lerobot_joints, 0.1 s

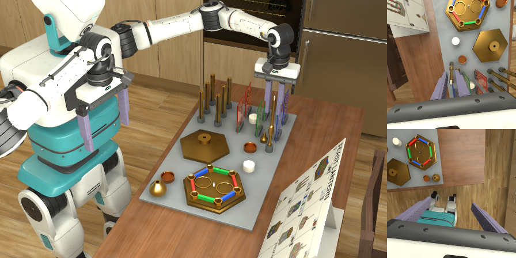R joints 118 32 -77 119 125 -101 93, 289 -97 1168, 0 0 -100, 0 -100 0, 128. L joints 105 52 -97 72 -83 98 -56, 538 388 1063, 0 0 -100, -97 -23 0, 24. Torso joints 400. Base. Camera 1096 -835 1997, -46 65 -61, 82 57 -1
{"right_j1.pos": 118.3, "right_j2.pos": 32.3, "right_j3.pos": -77.3, "right_j4.pos": 119.0, "right_j5.pos": 125.1, "right_j6.pos": -101.0, "right_j7.pos": 93.0, "right_grip.pos": 100, "left_j1.pos": 105.3, "left_j2.pos": 51.5, "left_j3.pos": -96.7, "left_j4.pos": 71.7, "left_j5.pos": -82.8, "left_j6.pos": 97.8, "left_j7.pos": -56.3, "left_grip.pos": 19, "t1.pos": 400.3, "forward.pos": 0.0, "left.pos": 0.0, "turn_left.pos": 0.0}

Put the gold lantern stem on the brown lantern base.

{"right_j1.pos": 118.3, "right_j2.pos": 32.3, "right_j3.pos": -77.3, "right_j4.pos": 119.0, "right_j5.pos": 125.1, "right_j6.pos": -101.0, "right_j7.pos": 93.0, "right_grip.pos": 100, "left_j1.pos": 104.0, "left_j2.pos": 52.0, "left_j3.pos": -96.9, "left_j4.pos": 72.6, "left_j5.pos": -83.1, "left_j6.pos": 96.3, "left_j7.pos": -56.0, "left_grip.pos": 19, "t1.pos": 400.4, "forward.pos": 0.2, "left.pos": 0.0, "turn_left.pos": 0.0}
